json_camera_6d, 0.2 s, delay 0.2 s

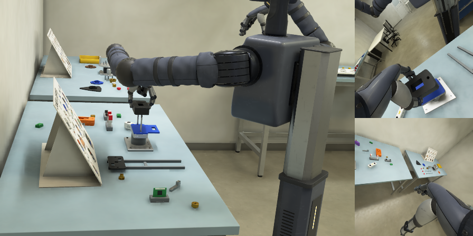R 330 -363 2152, -8 96 26, -79 -22 57, 96, tips 15 -12 123, 21 106 124, 4 106 125, -13 107 122, -28 104 102. L -143 -51 1928, -8 96 28, -98 -2 -21, 51, tips 15 -14 124, 24 -80 126, 7 -80 125, -10 -43 56, -22 -42 51. Base. Camera 1490, 8 -96 -27
{"right": {"position": [0.330, -0.363, 2.152], "rotation": [-0.606, 0.167, -0.778, -0.792, -0.219, 0.570], "gripper": 0.096, "thumb": [0.015, -0.012, 0.123], "index": [0.021, 0.106, 0.124], "middle": [0.004, 0.106, 0.125], "ring": [-0.013, 0.107, 0.122], "little": [-0.028, 0.104, 0.102]}, "left": {"position": [-0.143, -0.051, 1.928], "rotation": [0.196, 0.288, -0.937, -0.977, -0.023, -0.211], "gripper": 0.051, "thumb": [0.015, -0.014, 0.124], "index": [0.024, -0.080, 0.126], "middle": [0.007, -0.080, 0.125], "ring": [-0.010, -0.043, 0.056], "little": [-0.022, -0.042, 0.051]}, "base": [0.000, 0.000, 0.000]}

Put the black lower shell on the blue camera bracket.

{"right": {"position": [0.330, -0.363, 2.153], "rotation": [-0.606, 0.167, -0.778, -0.792, -0.219, 0.570], "gripper": 0.096, "thumb": [0.015, -0.012, 0.123], "index": [0.021, 0.106, 0.124], "middle": [0.004, 0.106, 0.125], "ring": [-0.013, 0.107, 0.122], "little": [-0.028, 0.104, 0.102]}, "left": {"position": [-0.142, -0.046, 1.930], "rotation": [0.196, 0.287, -0.938, -0.977, -0.023, -0.211], "gripper": 0.036, "thumb": [0.016, -0.034, 0.121], "index": [0.023, -0.070, 0.124], "middle": [0.006, -0.068, 0.123], "ring": [-0.011, -0.043, 0.055], "little": [-0.022, -0.042, 0.051]}, "base": [0.000, 0.000, 0.000]}
